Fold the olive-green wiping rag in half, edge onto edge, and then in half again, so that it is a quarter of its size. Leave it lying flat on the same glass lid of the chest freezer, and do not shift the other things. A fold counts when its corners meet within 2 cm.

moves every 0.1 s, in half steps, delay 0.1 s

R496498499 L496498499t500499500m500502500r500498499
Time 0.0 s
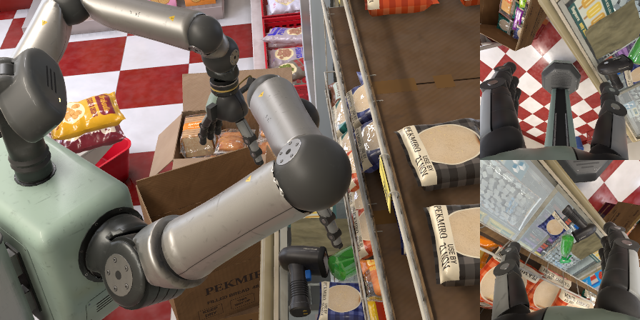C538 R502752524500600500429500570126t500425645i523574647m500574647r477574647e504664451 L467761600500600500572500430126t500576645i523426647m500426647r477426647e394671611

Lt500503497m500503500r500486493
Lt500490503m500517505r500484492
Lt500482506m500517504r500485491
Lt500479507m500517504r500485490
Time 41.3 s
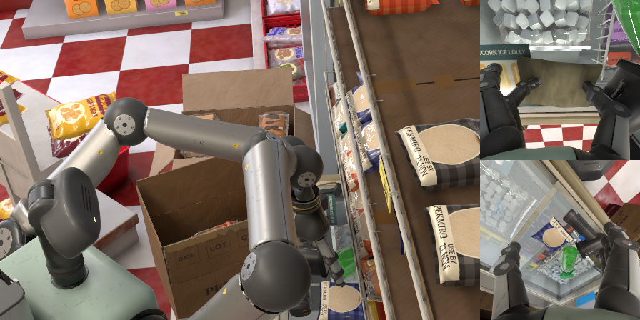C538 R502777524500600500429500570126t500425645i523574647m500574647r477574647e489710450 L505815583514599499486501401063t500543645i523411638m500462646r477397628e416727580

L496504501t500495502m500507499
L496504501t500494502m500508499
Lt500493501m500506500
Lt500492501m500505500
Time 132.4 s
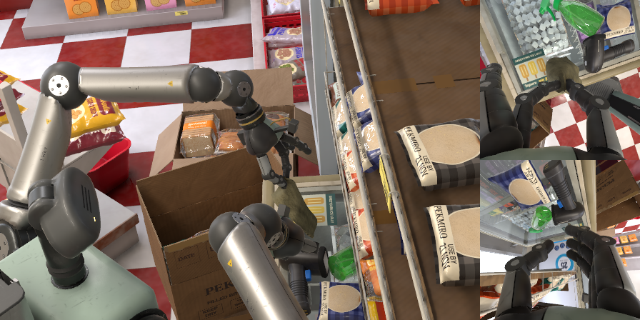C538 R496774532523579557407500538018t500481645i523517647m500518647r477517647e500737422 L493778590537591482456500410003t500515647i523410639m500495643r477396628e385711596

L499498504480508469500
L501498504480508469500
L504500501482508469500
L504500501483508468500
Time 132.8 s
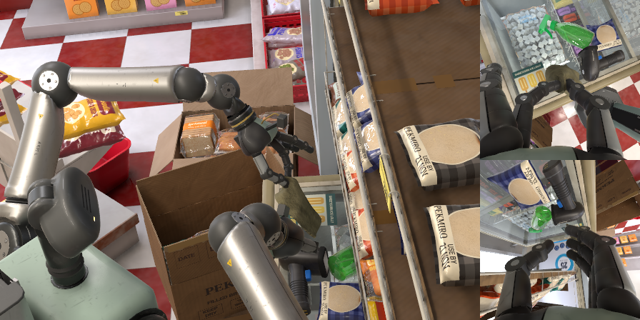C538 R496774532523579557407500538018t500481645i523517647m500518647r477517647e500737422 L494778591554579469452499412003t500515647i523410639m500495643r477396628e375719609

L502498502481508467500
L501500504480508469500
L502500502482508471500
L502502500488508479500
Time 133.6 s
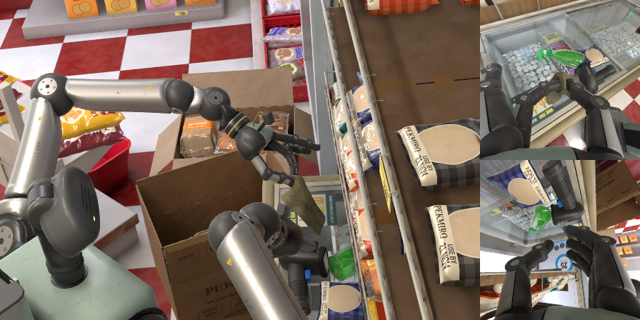C538 R496774532523579557407500538018t500481645i523517647m500518647r477517647e500737422 L497778591567558453442501419003t500515647i523410639m500495643r477396628e369732622

L504498499524504530500
L504498499523504527500
L504500499523504527500
L506500499524504530500
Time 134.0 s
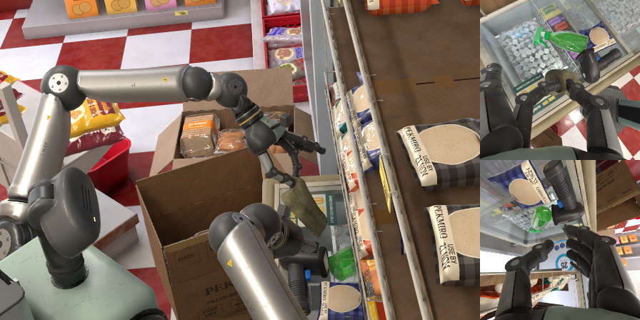C538 R496774532523579557407500538018t500481645i523517647m500518647r477517647e500737422 L498779591550578462438501421003t500515647i523410639m500495643r477396628e381721609

L506500499524506530500
L506504499523506527500
L510518500517504518500
L516532501508500508500
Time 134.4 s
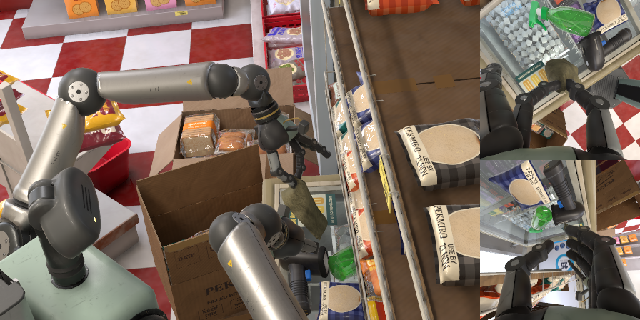C538 R496774532523579557407500538018t500481645i523517647m500518647r477517647e500737422 L500780592530592474435500424003t500515647i523410639m500495643r477396628e395715593

L513534505
L509528504500500500500
L504514501
hold
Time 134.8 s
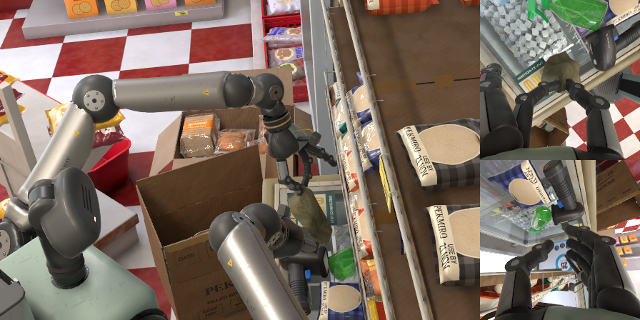C538 R496774532523579557407500538018t500481645i523517647m500518647r477517647e500737423 L503786592526594478435500424003t500515647i523410639m500495643r477396628e401718590

hold
hold
hold
hold
hold
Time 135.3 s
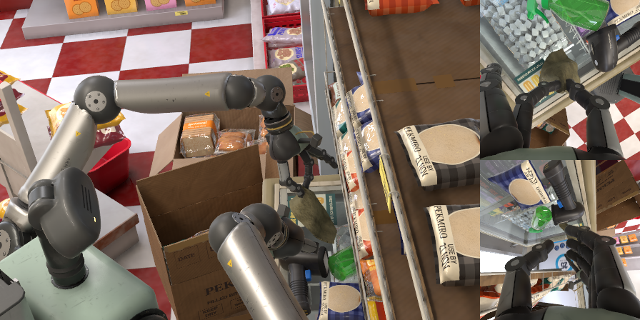C538 R496774532523579557407500538018t500481645i523517647m500518647r477517647e500737422 L503787592526594478435500424003t500515647i523410639m500495643r477396628e402718590

L492492500500486500500
L487484501498470500500
L485480501496464499500
L485480501496464499500
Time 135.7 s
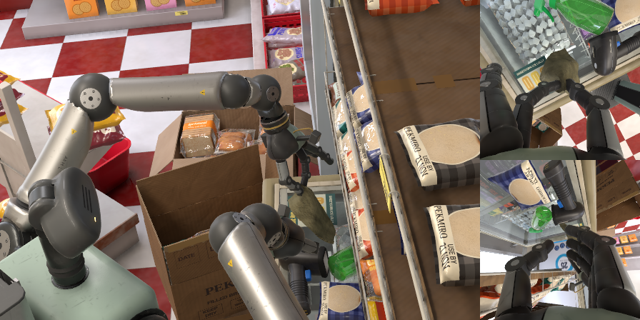C538 R496774532523579557407500538018t500481645i523517647m500518647r477517647e500737422 L502785592530594480446499416003t500515647i523410639m500495643r477396628e399717591

L485482501498464500500
L485484503498464500500
L487484501496466499500
L487484501496464499500
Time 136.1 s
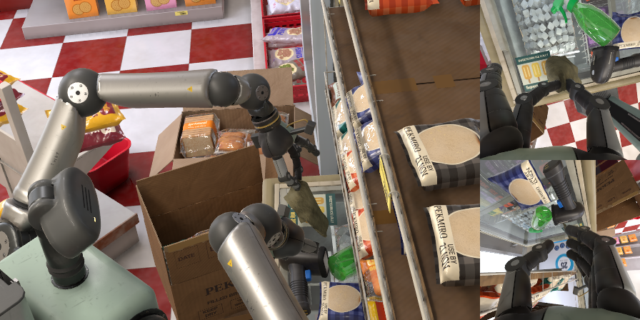C538 R496774532523579557407500538018t500481645i523517647m500518647r477517647e500737422 L500782593534593487471497404003t500515647i523410639m500495643r477396628e394714592

L487486501498464500500
L487486501498464500500
L490488500496466501500
L491490502493466505500
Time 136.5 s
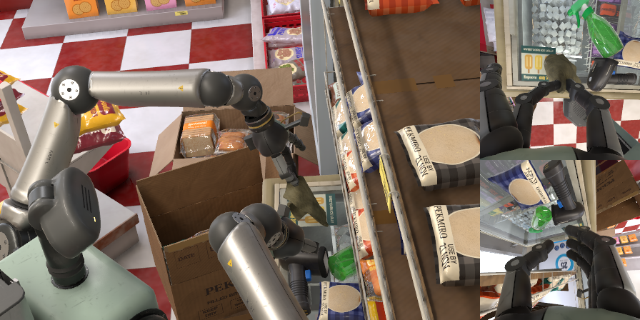C538 R496774532523579557407500538018t500481645i523517647m500518647r477517647e500737422 L498779593537593494494495400003t500515647i523410639m500495643r477396628e391712592

L493492503490466506500
L493494503490466506500
L493494503490466506500
L494494501491466504500
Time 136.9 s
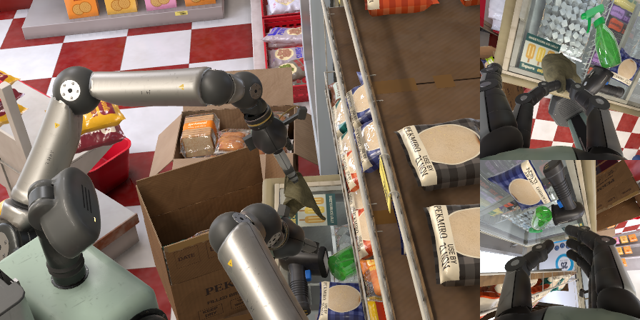C538 R496774532523579557407500538018t500481645i523517647m500518647r477517647e500737422 L497778594534594497524488404003t500515647i523410639m500495643r477396628e392712591

L494494501491466504500
L493496503490466506500
L495496503490466506500
L498496502492468507500
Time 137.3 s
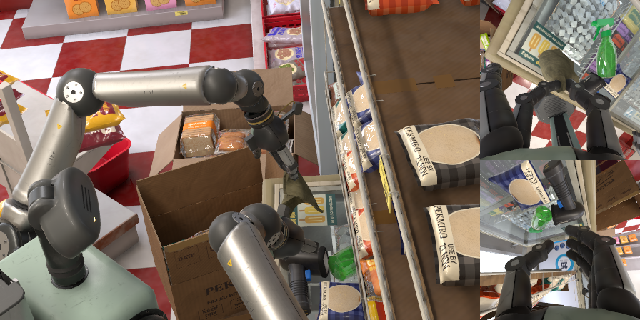C538 R496774532523579557407500538018t500481645i523517647m500518647r477517647e500737422 L496777594531595499548483414003t500515647i523410639m500495643r477396628e394713590

L496496501492466507500
L496496501490466506500
L497496503491466504500
L497498503490468506500
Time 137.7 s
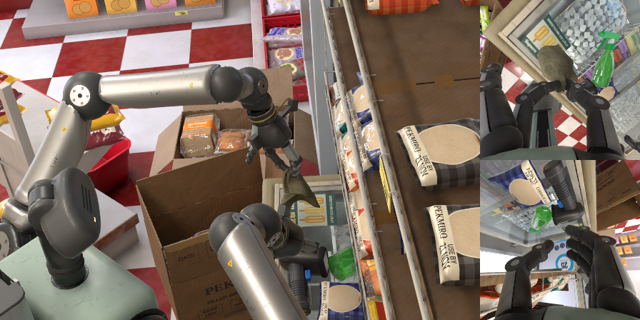C538 R496774532523579557407500538018t500481645i523517647m500518647r477517647e500737422 L496776595527596499569480431003t500515647i523410639m500495643r477396628e397714588

L498498502486470507500
L500496502480474508500
L501496504476476507500
L501498504474478509500
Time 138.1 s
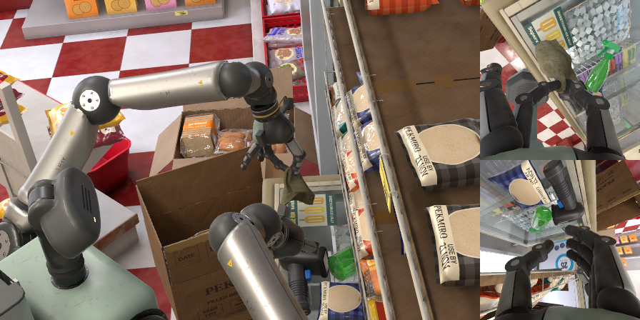C538 R496774532523579557407500538018t500481645i523517647m500518647r477517647e500737422 L496776595523597494582477447003t500515647i523410639m500495643r477396628e402716587

L501500504474480509500
L501500504474480509500
L503498503472478508500
L503498503474478509500
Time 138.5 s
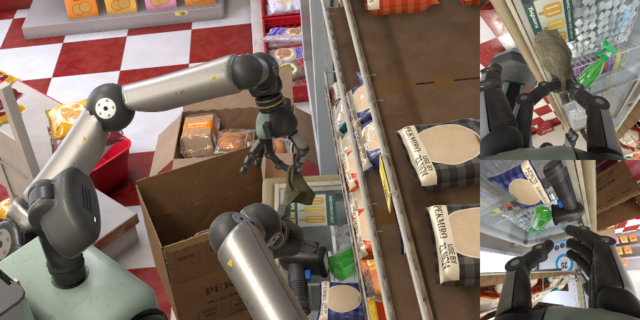C538 R496774532523579557407500538018t500481645i523517647m500518647r477517647e500737422 L497776596519595476592474469003t500515647i523410639m500495643r477396628e408721586

L503500503474480509500
L505500503472480508500
L508500502472478508500
L508500502474478509500e512530519
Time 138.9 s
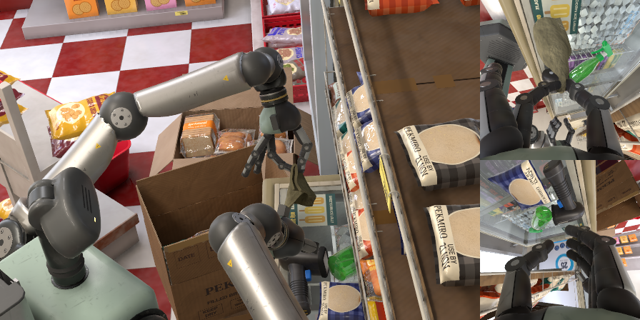C538 R496774532523579557407500538018t500481645i523517647m500518647r477517647e500737422 L499776596518590460597476490003t500515647i523410639m500495643r477396628e413727587

L508502502472478504500
L505500503471478502500
L508500502471478500500
L508502500474478498500
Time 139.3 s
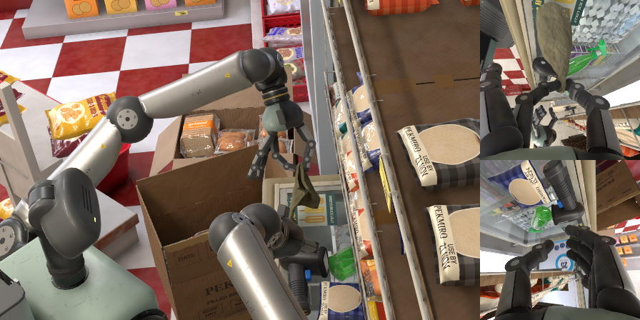C538 R496774532523579557407500538018t500481645i523517647m500518647r477517647e500737422 L501776597523580445597480511003t500515647i523410639m500495643r477396628e415733592

L511502498472478498500e491532543
L511502498472478498500e483534550
L511502498472476496500e483542551
L513502499474476496500e483548551
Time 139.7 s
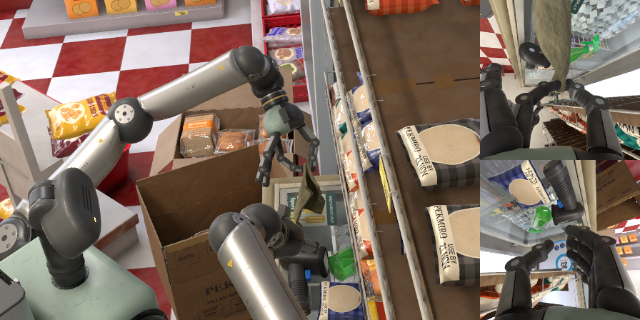C538 R496774532523579557407500538018t500481645i523517647m500518647r477517647e500737422 L505777596534567434593482531002t500515647i523410639m500495643r477396628e412740600

L513502499474478498500e478554555
L513502497472478498500e471566559
L513500497472478498500e466576560
L513498499472476498500e466580554
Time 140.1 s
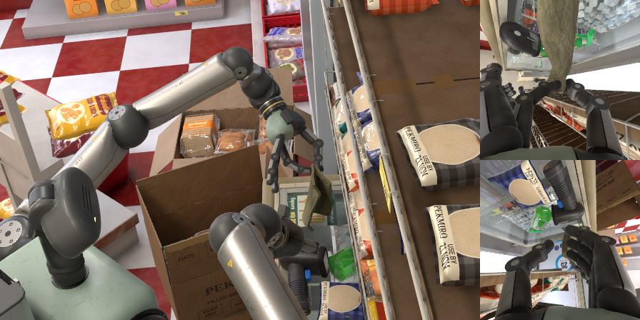C538 R496774532523579557407500538018t500481645i523517647m500518647r477517647e500737422 L508778596545555430587489548002t500515647i523410639m500495643r477396628e407752613

L513498497472476498500e465580546
L511500496474478496500
L505498497484488497500
L500496500494496499500
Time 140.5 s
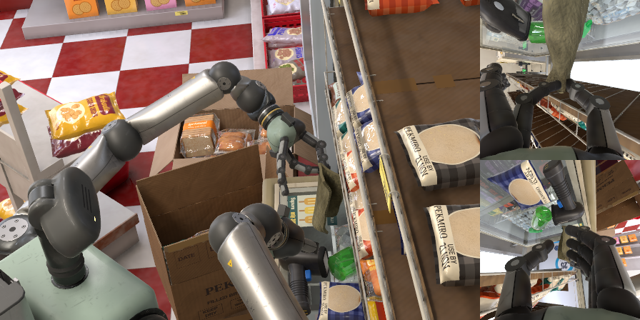C538 R496774532523579557407500538018t500481645i523517647m500518647r477517647e500737422 L512778595559538429577499564002t500515647i523410639m500495643r477396628e399769623

hold
hold
L496500499
hold
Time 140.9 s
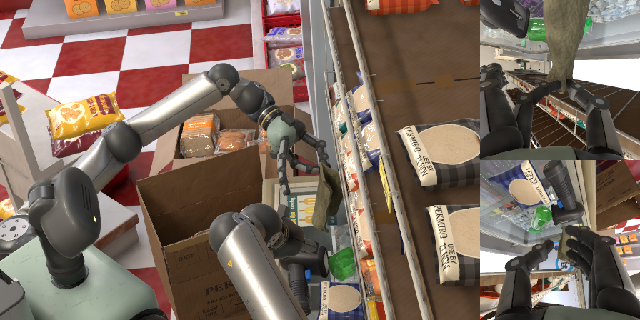C538 R496774532523579557407500538018t500481645i523517647m500518647r477517647e500737422 L512777596560538429576500565002t500515647i523410639m500495643r477396628e399770623

hold
hold
hold
hold
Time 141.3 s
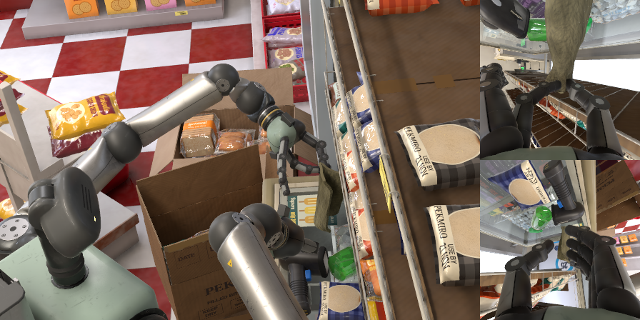C538 R496774532523579557407500538018t500481645i523517647m500518647r477517647e500737422 L512777595560538429576500565002t500515647i523410639m500495643r477396628e399771624

hold
hold
hold
hold
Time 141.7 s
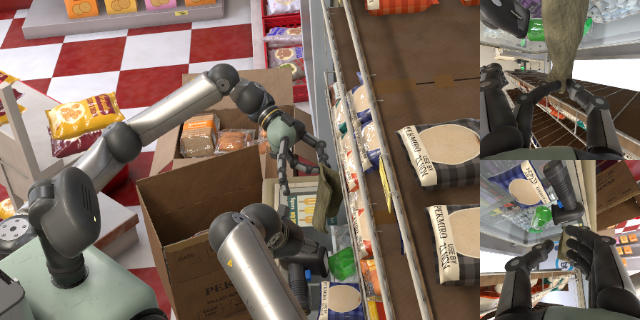C538 R496774532523579557407500538018t500481645i523517647m500518647r477517647e500737422 L512777595560538429576500565002t500515647i523410639m500495643r477396628e399771624

hold
hold
hold
hold
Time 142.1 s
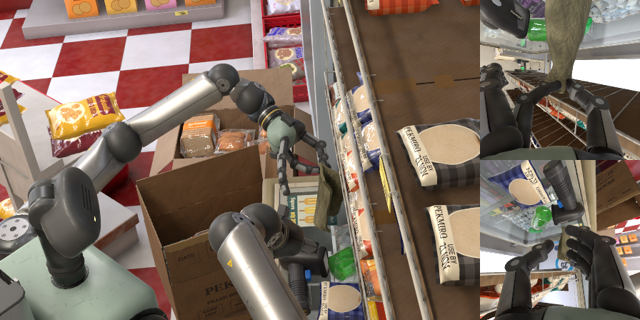C538 R496774532523579557407500538018t500481645i523517647m500518647r477517647e500737422 L512777595560538429576500565002t500515647i523410639m500495643r477396628e399771624

hold
hold
hold
hold
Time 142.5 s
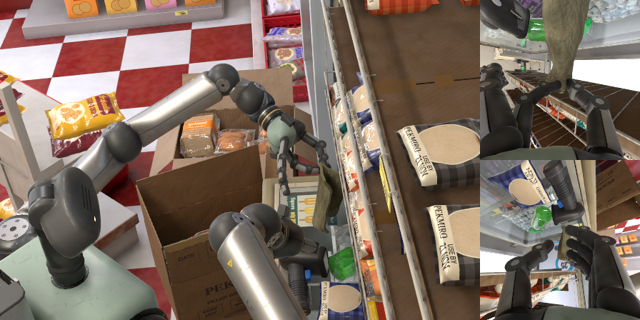C538 R496774532523579557407500538018t500481645i523517647m500518647r477517647e500737422 L512777595560538429576500565002t500515647i523410639m500495643r477396628e399771624

hold
hold
hold
hold
L505502497493490492500
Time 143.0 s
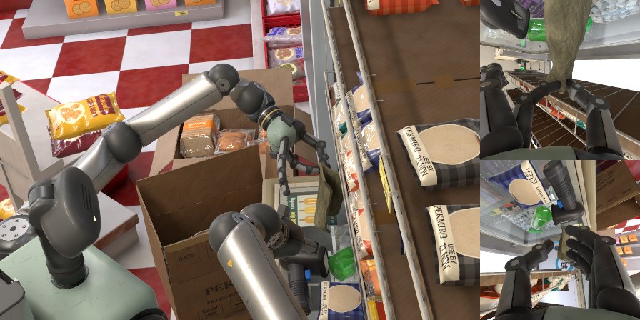C538 R496774532523579557407500538018t500481645i523517647m500518647r477517647e500737422 L512777595560538429576500565002t500515647i523410639m500495643r477396628e399771624

L513504497485478482500
L515506499482474480500
L515502499482474480500
L513502497484474480500
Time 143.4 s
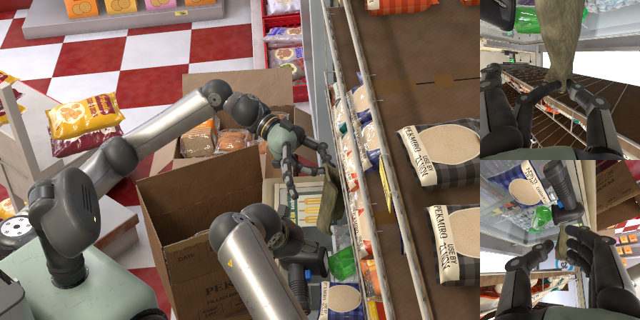C538 R496774532523579557407500538018t500481645i523517647m500518647r477517647e500737422 L515778595570528434569499572002t500515647i523410639m500496642r477396628e393785627

L511506498482474480500
L500518500482476478500
L487530501486480481500
L473536500494484490500
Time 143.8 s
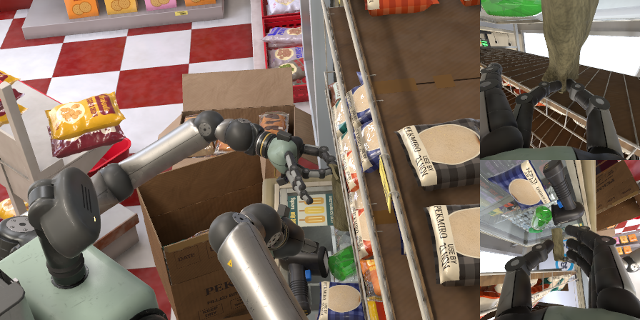C538 R496774532523579557407500538018t500481645i523517647m500518647r477517647e500737422 L518780595585506448552500585002t500516647i523410639m500496642r477396628e387805625

L465534501502488500500
L467528501503492507500
L475518503503496507500
L485510501
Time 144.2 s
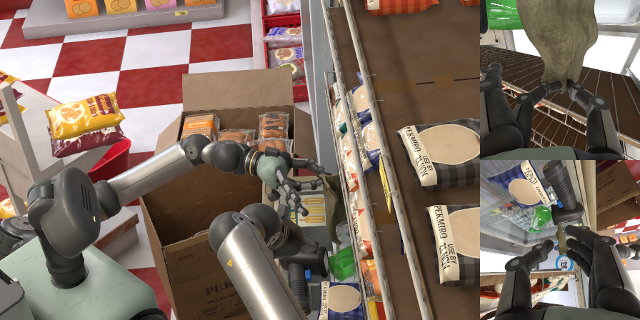C538 R496774532523579557407500538018t500481645i523517647m500518647r477517647e500737422 L512787596590504456544500590002t500516647i523410639m500496642r477396628e378814625

L494502501502500502500
hold
hold
hold
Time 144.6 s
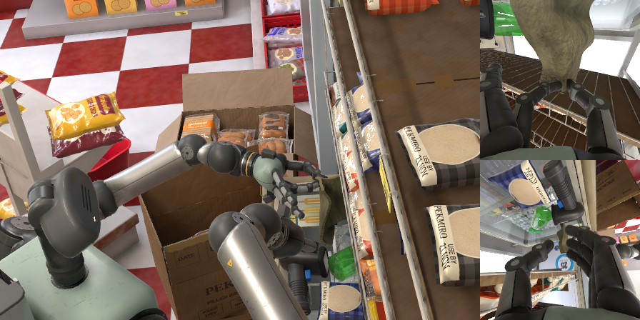C538 R496774532523579557407500538018t500481645i523517647m500518647r477517647e500737422 L510789596590507457543500590002t500516647i523410639m500496642r477396628e376814626

hold
hold
L507486497504500509500
L515474497510500521500
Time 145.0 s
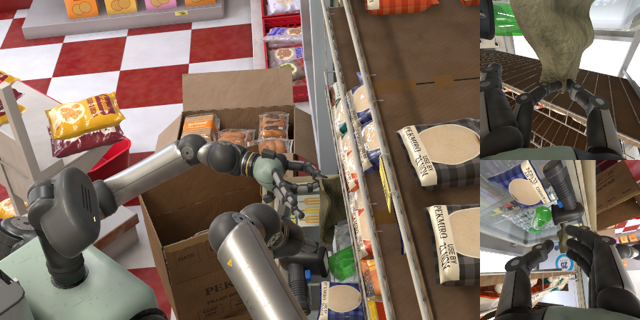C538 R496774532523579557407500538018t500481645i523517647m500518647r477517647e500737422 L510789596590507457543500590002t500516647i523410639m500496642r477396628e376814626

L519466498514500528500
L521464498516500530500
L521466498516500530500
L523470499515500532500
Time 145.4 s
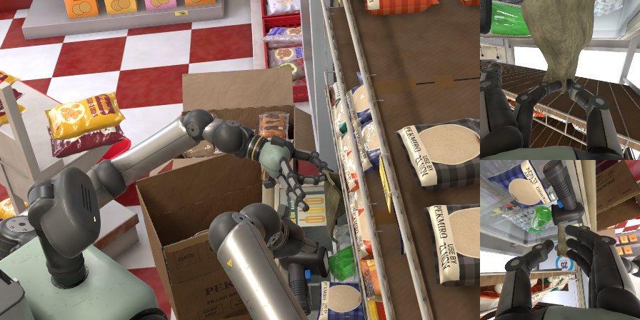C538 R496774532523579557407500538018t500481645i523517647m500518647r477517647e500737422 L514784596588524458543500590002t500516647i523410639m500496642r477396628e386798628

L529476498515500532500
L530482494514500530500
L511496496513500525500
L489510502512498521500
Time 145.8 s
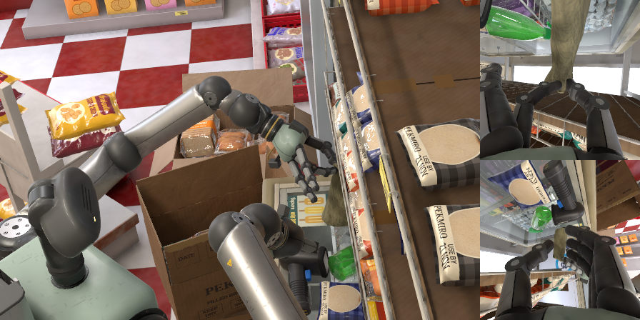C538 R496774532524579557407500538018t500481645i523517647m500518647r477517647e500737422 L521779595578550462544500590002t500516647i523410639m500496642r477396628e399776624

L471518504509498516500e494470501
L460518504508500512500e481478510
L456516505506500510500e468482517
L456514503504500509500e466482517
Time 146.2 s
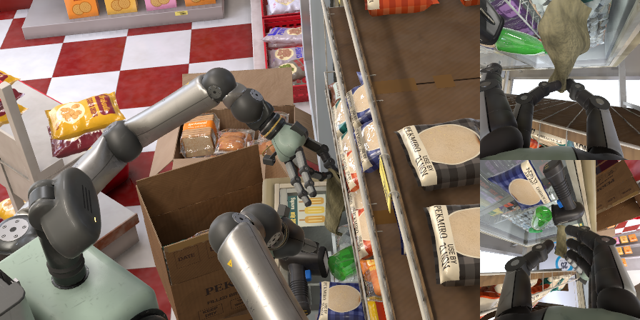C538 R496774532523579557407500538018t500481645i523517647m500518647r477517647e500737422 L516782596571562466543500590002t500516647i523410639m500496642r477396628e399769623

L462514504503500507500
L471508502501500504500
L484506500
L494500501
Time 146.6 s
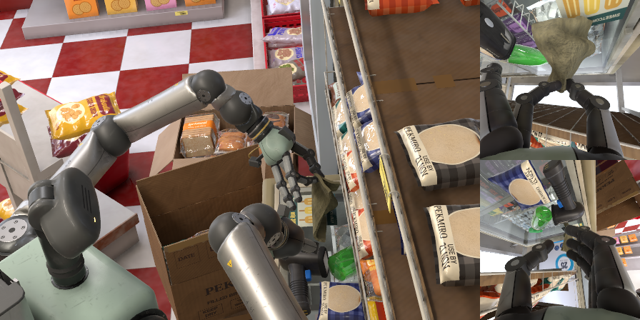C538 R496774532523579557407500538018t500481645i523517647m500518647r477517647e500737422 L509786597568566468543500590002t500516647i523410639m500496642r477396628e393767626

hold
hold
hold
hold
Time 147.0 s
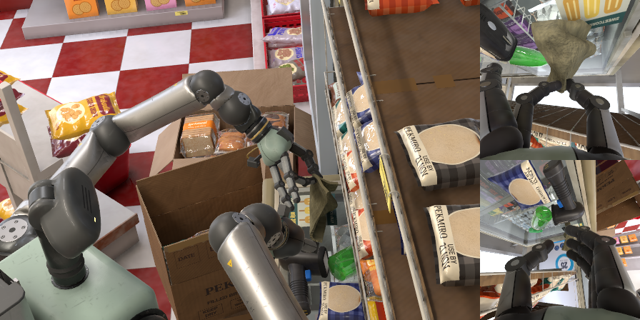C538 R496774532523579557407500538018t500481645i523517647m500518647r477517647e500737422 L508786597567567468543500590002t500516647i523410639m500496642r477396628e393767626

hold
hold
hold
hold
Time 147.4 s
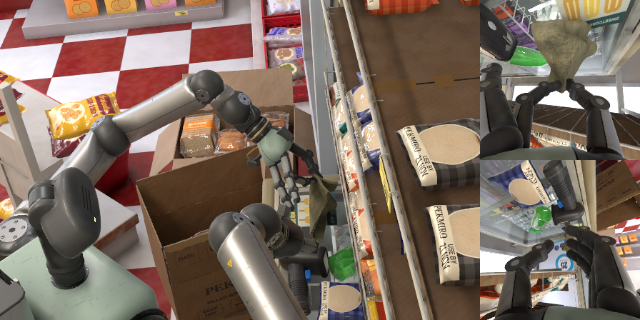C538 R496774532523579557407500538018t500481645i523517647m500518647r477517647e500737422 L508786597567567468543500590002t500516647i523410639m500496642r477396628e393767626

hold
hold
L488508499500498500500
L478518499500496500500
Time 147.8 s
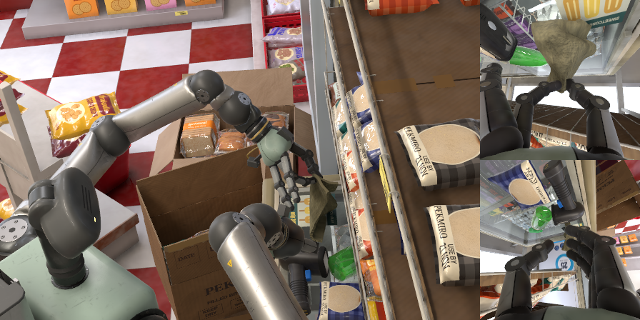C538 R496774532523579557407500538018t500481645i523517647m500518647r477517647e500737422 L508786597567567468543500590002t500516647i523410639m500496642r477396628e393767626

L471524502500492500500
L471526502500492500500
L471530500498492498500
L473530500499492496500
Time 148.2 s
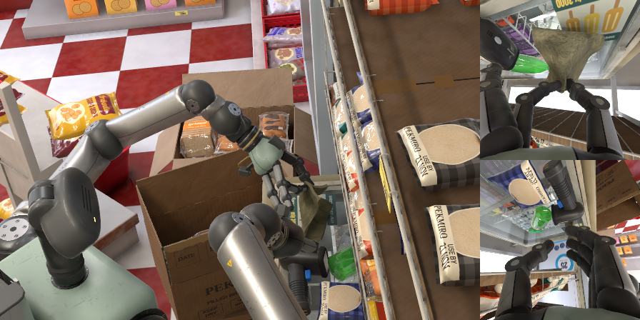C538 R496774532523579557407500538018t500481645i523517647m500518647r477517647e500737422 L503792597569566472538500592002t500516647i523410639m500496642r477396628e388772629

L475526501499494496500
L482520500498496498500
L488512499498498498500
hold
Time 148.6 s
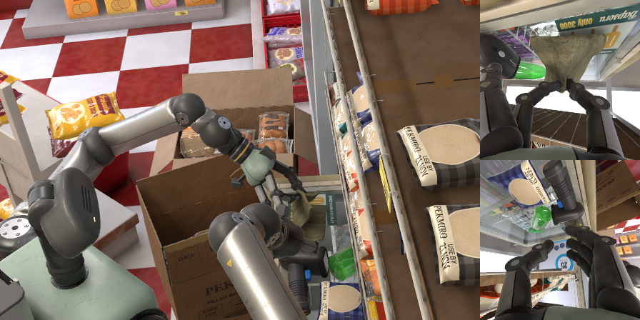C538 R496774532523579557407500538018t500481645i523517647m500518647r477517647e500737422 L499797597572564474534500594002t500516647i523410639m500496642r477396628e381778632

hold
hold
hold
hold
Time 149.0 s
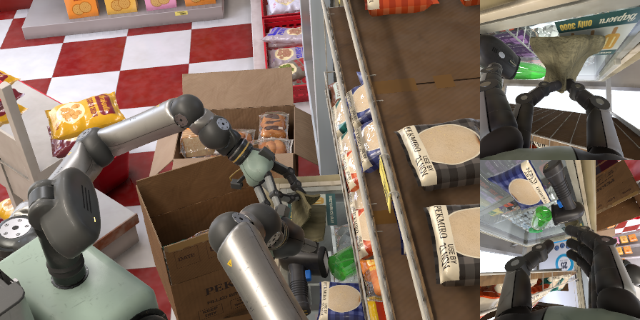C538 R496774532523579557407500538018t500481645i523517647m500518647r477517647e500737422 L499797597572564474534500594002t500516647i523410639m500496642r477396628e381779632

hold
hold
hold
hold
